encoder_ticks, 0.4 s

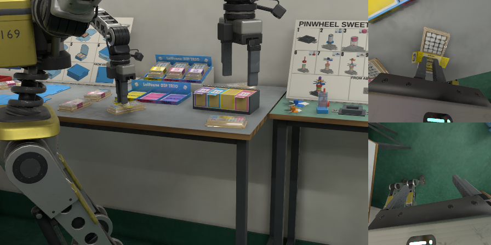R joints -15 118 9 106 114 -77 19, 378 -411 223, 0 0 -100, 0 -100 0, 110. L joints 86 64 -115 139 -113 73 -86, 267 215 39, 0 0 -100, 26 -97 0, 16. Torso joints 404. Base. Camera -109 -1360 435, 34 90 -29, 93 -36 -2
1880,3387,2156,3251,3350,1174,2261,110,3025,2771,744,3627,760,2881,1073,16,404,0,0,2048

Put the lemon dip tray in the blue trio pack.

1880,3387,2156,3251,3350,1174,2261,110,3026,2771,745,3628,762,2882,1072,74,404,0,0,2048
